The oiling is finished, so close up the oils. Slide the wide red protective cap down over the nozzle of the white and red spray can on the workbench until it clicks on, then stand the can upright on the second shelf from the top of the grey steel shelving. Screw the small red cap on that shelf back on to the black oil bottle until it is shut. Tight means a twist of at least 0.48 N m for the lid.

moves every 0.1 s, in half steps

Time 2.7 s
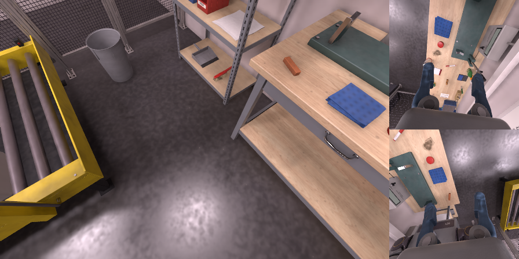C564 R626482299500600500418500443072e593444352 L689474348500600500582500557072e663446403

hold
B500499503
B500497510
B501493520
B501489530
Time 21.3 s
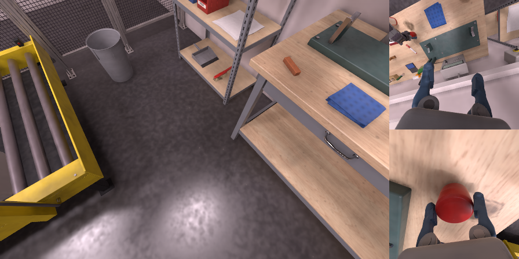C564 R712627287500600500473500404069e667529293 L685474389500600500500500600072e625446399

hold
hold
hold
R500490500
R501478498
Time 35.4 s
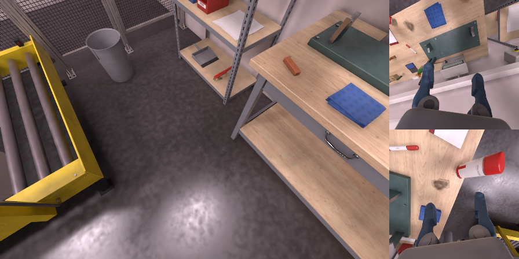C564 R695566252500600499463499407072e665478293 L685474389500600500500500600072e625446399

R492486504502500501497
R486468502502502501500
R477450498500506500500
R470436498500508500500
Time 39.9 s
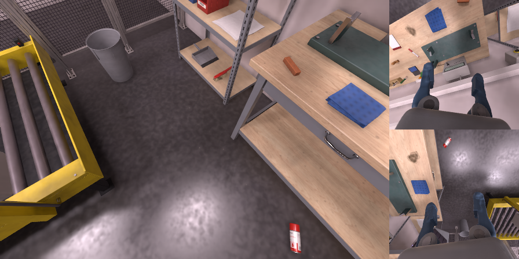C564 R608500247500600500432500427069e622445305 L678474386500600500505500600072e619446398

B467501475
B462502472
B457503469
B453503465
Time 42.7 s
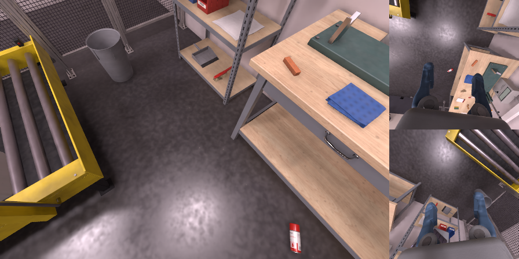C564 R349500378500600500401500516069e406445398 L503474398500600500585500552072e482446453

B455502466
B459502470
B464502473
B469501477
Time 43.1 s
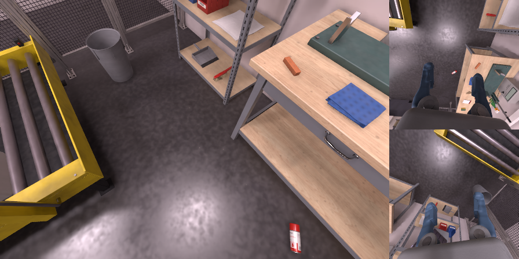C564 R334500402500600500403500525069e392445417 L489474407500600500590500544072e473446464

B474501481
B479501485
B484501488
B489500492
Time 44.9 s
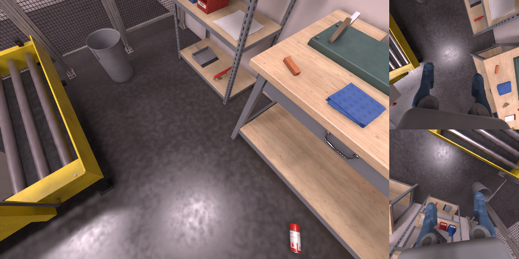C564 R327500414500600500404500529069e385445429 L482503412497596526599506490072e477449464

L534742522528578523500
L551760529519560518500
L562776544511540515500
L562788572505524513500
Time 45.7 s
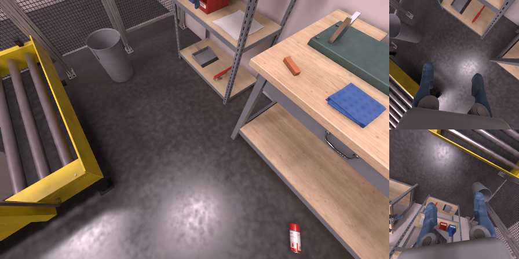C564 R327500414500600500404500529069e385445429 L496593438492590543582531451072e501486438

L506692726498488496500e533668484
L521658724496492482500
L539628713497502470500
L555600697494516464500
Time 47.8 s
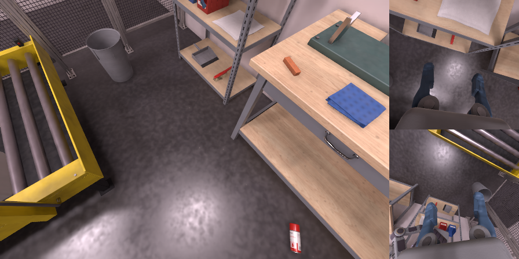C564 R327501414500600500404500529069e385446429 L511636525534591525560500420072e498555457

R500524500e501522498 L500524500e494524498
R500532500e499534502 L500532500e497534498
R500540500e499542502 L500540500e498542499
R500548500e500548500 L500548500e500548500
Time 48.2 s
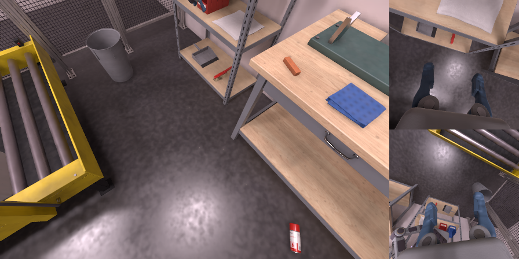C564 R327507414500600500404500529069e385450429 L511642525534591525560500420072e498560457

R500556500e501552498 L500556500e499552502
R500562500e503556492 L500562500e499556504
R500564500e501556491 L500564500e498558503
R500558500e501556496 L500558500e499556502
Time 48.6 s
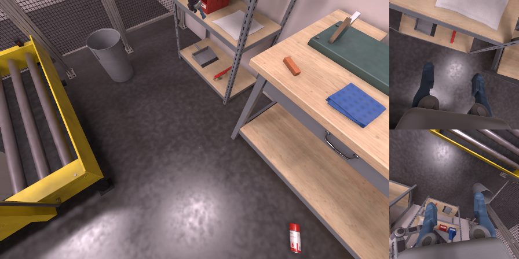C564 R327517414500600500404500529069e385459428 L511652525534591525560500420072e497569457

R500556500e501556498 L500556500e500554500
R500554500e500554500 L500554500e500554500
R500554500e500554500 L500554500e500554500
R500554500e500554500 L500554500e500554500
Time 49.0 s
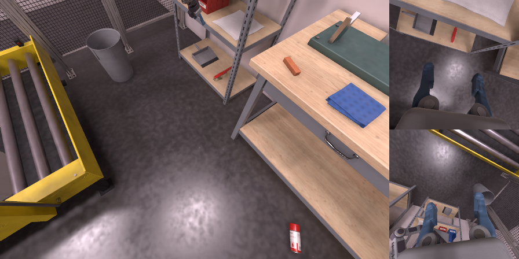C564 R327526414500600500404500529069e385469427 L511661525534591525560500420072e497579457

R500554500e500554500 L500556500e500554500
R500552500e500554500 L500554500e500554500
R500554500e500554500 L500554500e500554500
R500554500e500554500 L500552500e501552498
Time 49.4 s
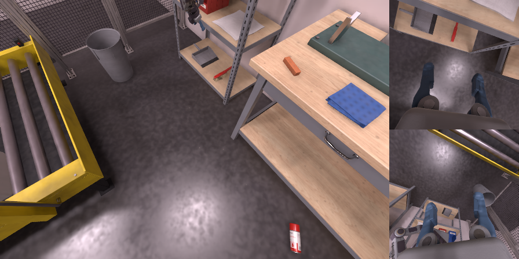C564 R327535414500600500404500529069e385478427 L511670525534591525560500420072e497588458

R500552500e499554502 L500552500e501552498
R500554500e500554500 L500554500e500554500
R499554502e500554500 L500554500e500554500
R500554500e500554500 L500552500e500554500
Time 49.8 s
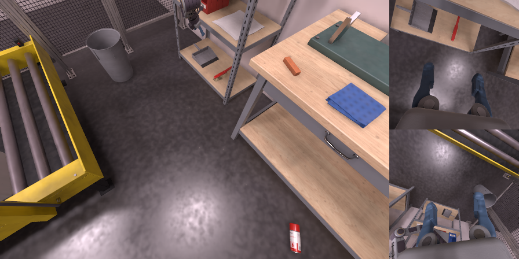C564 R327544414500600500404500529069e385487427 L511679525534591525560500420072e497597457

R500552500e499554502 L500552500e501552498
R500554500e500554500 L500554500e500554500
R500554500e500554500 L500556500e500554500
R500554500e500554500 L500554500e500554500
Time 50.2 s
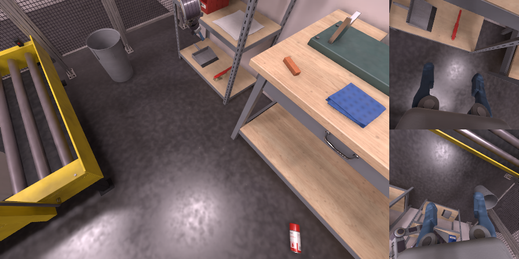C564 R327553414500600500404500529069e385496427 L511688525534591525560500420072e497606457

R500552500e500554503 L500552500e498554499
R500554500e500554500 L500554500e498554499
R500554500e500554500 L500554500e500554500
R500556500e501554498 L500556500e500554500
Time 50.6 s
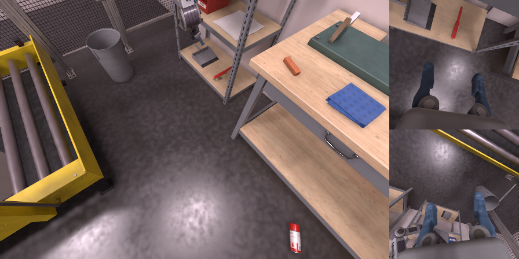C564 R327562414500600500404500529069e385505427 L511697525534591525560500420072e497615457

R500554500e500554500 L500554500e500554500
R500554500e500554500 L500554500e500554500
R500552500e499554502 L500552500e501552498
R500552500e499554502 L500552500e501552498
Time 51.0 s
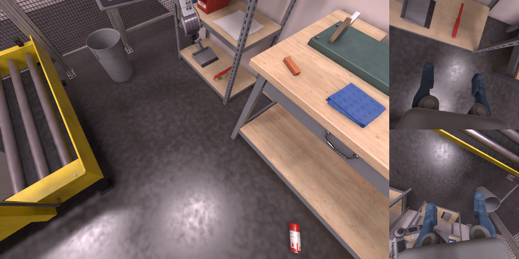C564 R327571414500600500404500529069e385514427 L511706525534591525560500420072e497624457

R500552500e499554502 L500552500e501554498
R500556500e500556500 L500556500e500554500
R500558500e501556498 L500556500e500556500
R500558500e501556498 L500556500e500556500
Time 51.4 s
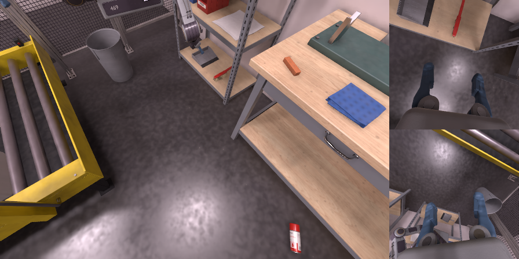C564 R327580414500600500404500529069e385523427 L511716525534591525560500420072e497633457

R500554500e500554500 L500554500e500554500
R500552500e499552502 L500552500e500552500
R500550500e499552502 L500552500e500552500
R500552500e500554500 L500554500e500554500
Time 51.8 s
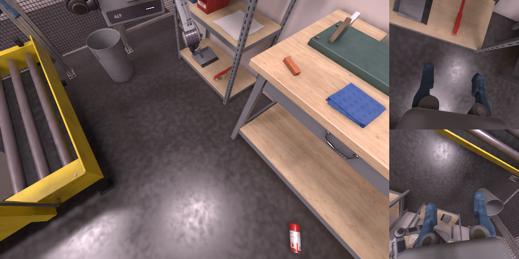C564 R327589414500600500404500529069e385532427 L511724525534591525560500420072e497642457

R500552500e500554500 L500554500e500554500
R500550500e499552504 L500550500e500552497
R500544500e499550509 L500542500e501550496
R500536500e499542509 L500534500e502542494
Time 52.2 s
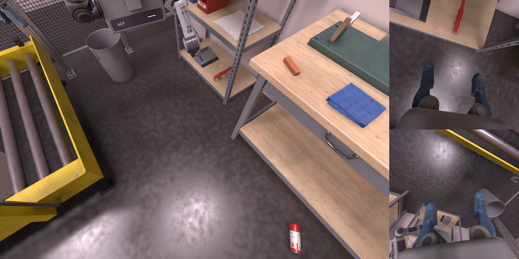C564 R327597414500600500404500529069e385541428 L511732525534591525560500420072e497651457

R500526500 L500526500
R500518500e499520502 L500518500e501520498
hold
hold
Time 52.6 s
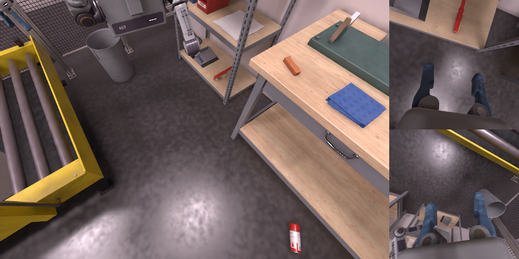C564 R327600414500600500404500529069e385545429 L511735525534591525560500420072e498655457

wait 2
L500502500
R500504500 L500506500
R500512500e500512500 L500512500e500512500
R500522500e500522500 L500522500e500522500
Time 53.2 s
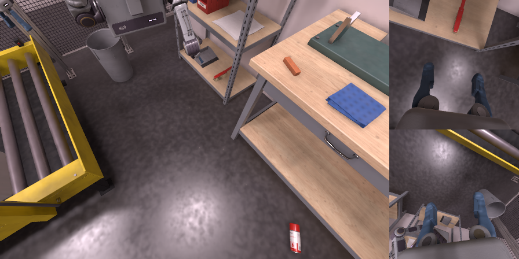C564 R327601414500600500404500529069e385545428 L511736525534591525560500420072e498655457

R500532500e500532503 L499530502e500532500
R500540500e500540503 L500540500e500540500
R500548500e500548500 L500548500e500548500
R500558500e501554496 L500558500e499554502
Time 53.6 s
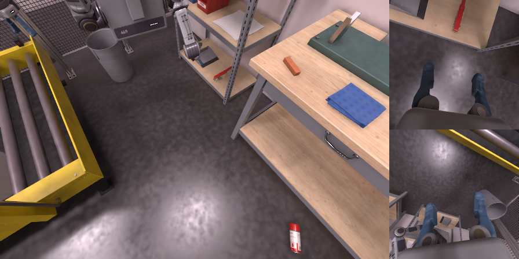C564 R327607414500600500404500529069e385552429 L511742525534591525560500420072e498662457

R500566500e503558490 L500566500e499558504
R500564500e501558491 L500564500e498558503
R500558500e501556496 L500558500e499556502
R500554500e500554500 L500554500e500554500
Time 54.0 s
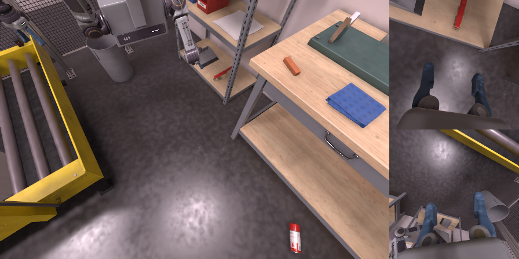C564 R327617414500600500404500529069e385561427 L511753525534591525560500420072e497671457

R500552500e500554500 L500552500e500554500
R500554500e500554500 L500554500e500554500
R500556500e501554498 L500556500e500554500
R500554500e500554500 L500554500e500554500
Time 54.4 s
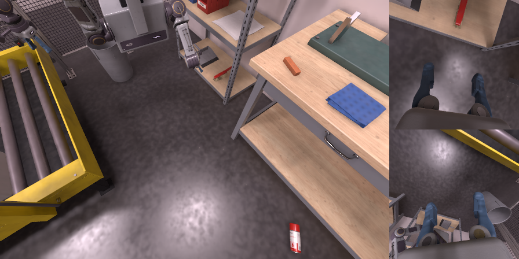C564 R327627414500600500404500529069e385570427 L511762525534591525560500420072e497680457

R500554500e500554500 L500554500e500554500
R500552500e499554502 L500552500e500554500
R500556500e500554500 L500556500e500554500
R500554500e500554500 L500554500e500554500
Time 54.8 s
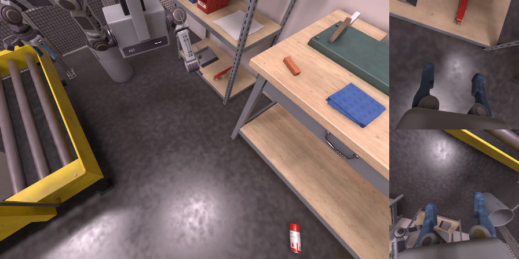C564 R327636414500600500404500529069e385579427 L511771525534591525560500420072e497689457

R500554500e500554500 L500554500e500554500
R500554500e500554500 L500554500e500554500
R500554500e500554500 L500554500e500554500
R500552500e500554500 L500552500e500554500
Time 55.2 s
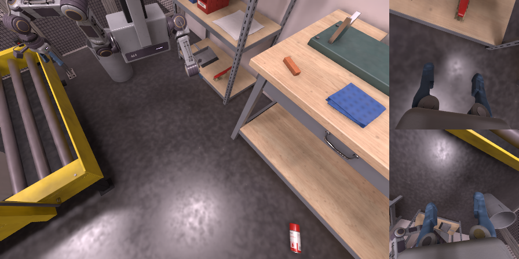C564 R327645414500600500404500529069e385588427 L511780525534591525560500420072e497698457

R500554500e500554500 L500554500e500554500
R500552500e500554500 L500552500e501554498
R500554500e500554500 L500554500e500554500
R500556500e500554500 L500556500e500554500
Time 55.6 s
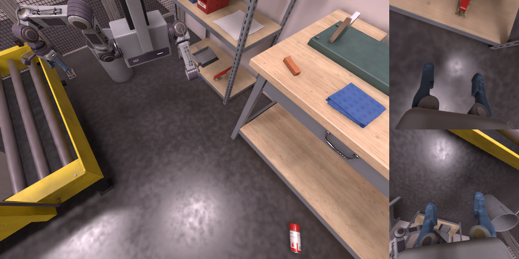C564 R327654414500600500404500529069e385597427 L511789525534591525560500420072e497707457

R500554500e500554503 L500554500e500554500
R500556500e500554500 L500556500e500554500
R500554500e500554500 L500554500e500554500
R500552500e500554500 L500552500e500552500
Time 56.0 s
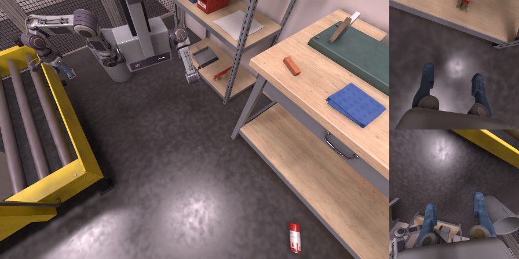C564 R327663414500600500404500529069e385606427 L511798525534591525560500420072e497716457

R500552500e500554500 L500552500e500552500
R500552500e500552500 L500552500e501552498
R500554500e500554500 L500554500e500552500
R500552500e499552502 L500552500e500552500
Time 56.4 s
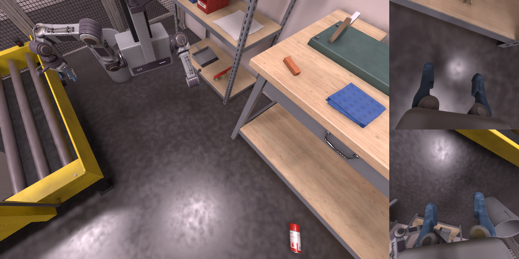C564 R327672414500600500404500529069e385615427 L511807525534591525560500420072e497725457

R500552500e500552500 L500552500e500552500
R500548500e500552503 L500550500e500550497
R500544500e498550506 L500544500e501550496
R500536500e497544510 L500536500e502544494
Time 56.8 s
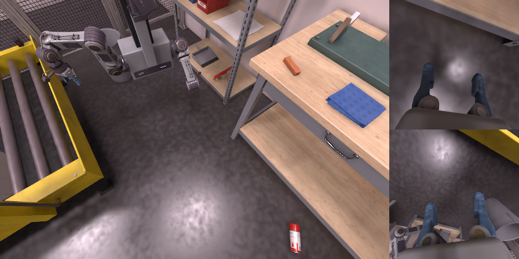C564 R327680414500600500404500529069e385624428 L511815525534591525560500420072e497734457

R500526500 L500526500
R500516500e499520504 L500516500e501520498
hold
L500504500
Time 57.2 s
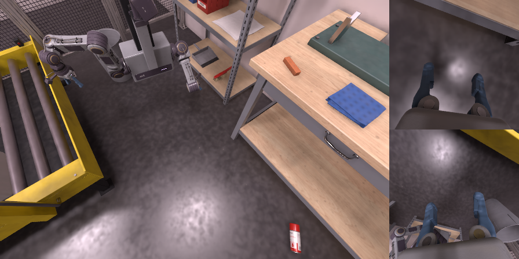C564 R327683414500600500404500529069e385628429 L511818525534591525560500420072e498738457

R500502500
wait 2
L511492505503500495493
L524480515507500490500
L541466525513502485500
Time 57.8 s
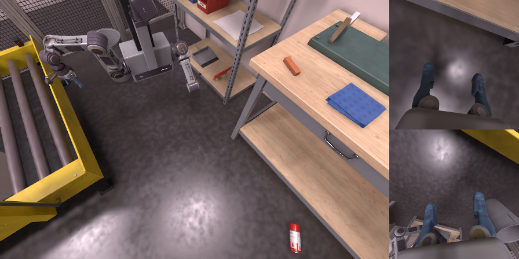C564 R327683414500600500404500529069e385628429 L513817526536590526560500420071e498738457

L556458535517500480500
L564456541519500474500
L567458543520500472500
L568466546520502472500
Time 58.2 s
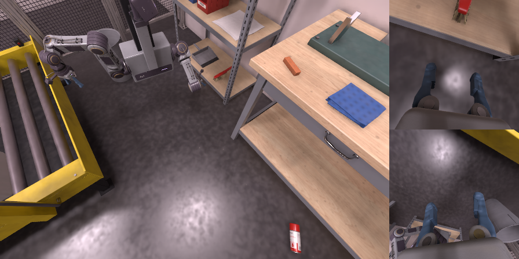C564 R327683414500600500404500529069e385628429 L522810533547581535560500420065e501738458

L568472546520502472500
L568482549519500474500
L570490550519500474500
L573494550517500476500
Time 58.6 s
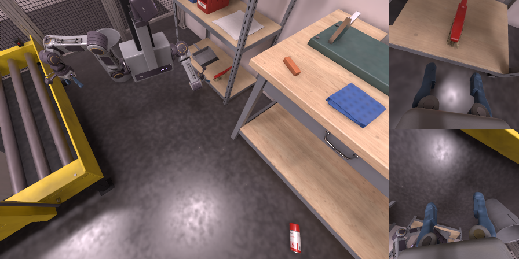C564 R327683414500600500404500529069e385628429 L534807541558569543560500420065e504740463

L573496550517500476500
L569496545515500479500
L560496540514500480500
L548496532510500485500
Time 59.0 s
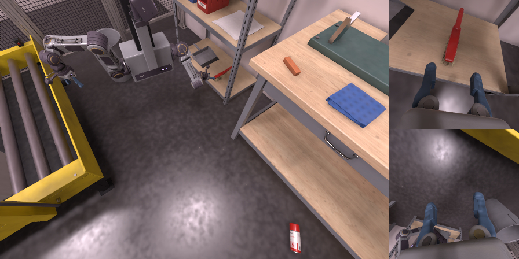C564 R327683414500600500404500529069e385628429 L545806548566557549560500420065e506743471

L537496524508500489500
L522498514
R500500500
L502500501501500498500
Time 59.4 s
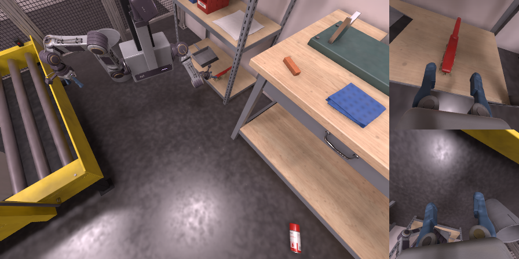C564 R327683414500600500404500529069e385628429 L550805552569552551560500420065e507744474

hold
hold
hold
B499504500
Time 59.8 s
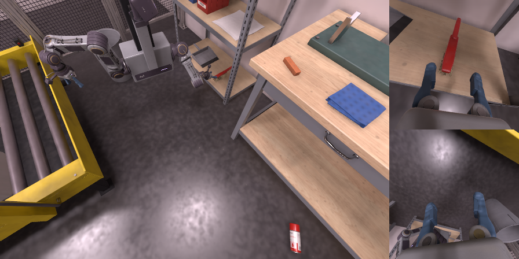C564 R327683414500600500404500529069e385628429 L550805552569551551560500420065e506744474

B494515500
B488528500
L512496511 B485535500
B487531500
